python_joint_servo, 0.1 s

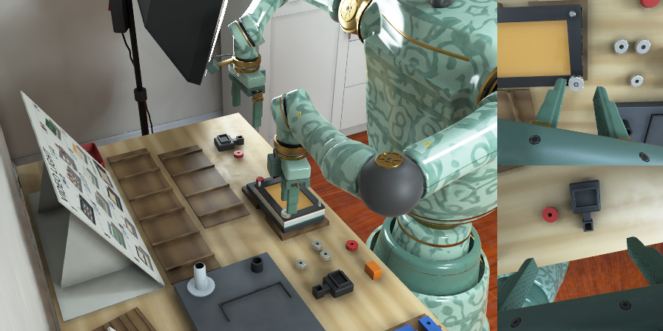R joints 31 90 -31 137 110 -98 -104, 343 -365 103, 1 -1 -100, 3 -100 1, 108. L joints 96 13 -95 108 113 -103 -66, 410 -5 91, 1 0 -100, 23 97 0, 34. Torso joints 237. Base. Camera 869 811 825, -34 -75 -57, -91 42 -1
right.servo_j([0.545, 1.566, -0.543, 2.384, 1.920, -1.709, -1.819])
right.gripper.move(0.108)
left.servo_j([1.672, 0.227, -1.663, 1.881, 1.978, -1.804, -1.144])
left.gripper.move(0.034)
torso.move(0.237)
base.move(0.000, 0.000, 0.000)

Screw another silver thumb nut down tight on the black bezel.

left.servo_j([1.753, 0.276, -1.731, 1.960, 2.000, -1.722, -0.668])
